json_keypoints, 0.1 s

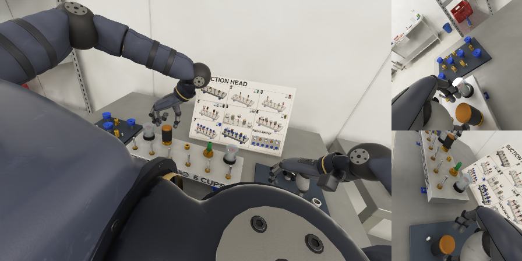R 423 -365 84, 0 0 -100, 66 75 0, 48, tips 15 16 125, 24 78 126, 7 78 126, -10 41 66, -21 39 60. L 525 53 142, 0 0 -100, 10 -100 0, 48, tips 15 -15 124, 24 -78 125, 7 -78 125, -10 -40 66, -22 -39 60. Base. Camera 20 -189 489, 81 21 -55, 30 -95 8
{"right": {"points": [423.6, -365.2, 203.6, 401.1, -390.4, 83.6, 445.8, -339.7, 83.6], "thumb": [14.7, 15.8, 124.7], "index": [23.8, 78.4, 125.7], "middle": [6.6, 78.4, 125.7], "ring": [-9.8, 40.5, 65.6], "little": [-21.2, 38.8, 59.7]}, "left": {"points": [524.8, 52.9, 261.7, 527.9, 19.4, 141.6, 521.5, 86.9, 141.8], "thumb": [15.1, -15.3, 124.3], "index": [23.8, -78.1, 125.5], "middle": [6.7, -78.1, 125.2], "ring": [-9.9, -40.1, 66.4], "little": [-21.6, -39.3, 59.5]}, "base": [0.0, 0.0, 0.000]}

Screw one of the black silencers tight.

{"right": {"points": [424.0, -365.2, 203.3, 401.4, -390.4, 83.4, 446.1, -339.7, 83.3], "thumb": [14.8, 15.9, 124.7], "middle": [6.6, 78.5, 125.7], "ring": [-9.8, 40.5, 65.1], "little": [-20.9, 38.7, 59.7]}, "left": {"points": [525.0, 51.9, 241.6, 528.1, 18.3, 121.5, 521.6, 85.6, 121.6], "thumb": [15.2, -15.2, 124.3], "index": [23.8, -77.8, 125.5], "middle": [6.7, -77.3, 125.2], "ring": [-10.6, -40.2, 66.0], "little": [-21.5, -38.7, 58.7]}, "base": [-0.1, 0.0, 0.000]}
